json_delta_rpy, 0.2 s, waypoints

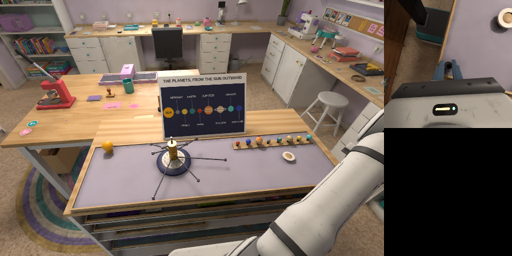R 347 -494 35, -16 47 -87, 95 31 0, 18. Base. Camera 6 140 658, 73 -8 -67, -11 -99 0

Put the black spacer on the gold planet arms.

{"arm": {"position": {"x": 0.0, "y": -0.5, "z": 8.8}, "rotation": {"roll": -0.1, "pitch": 0.0, "yaw": 0.0}, "grip": 0.00}}
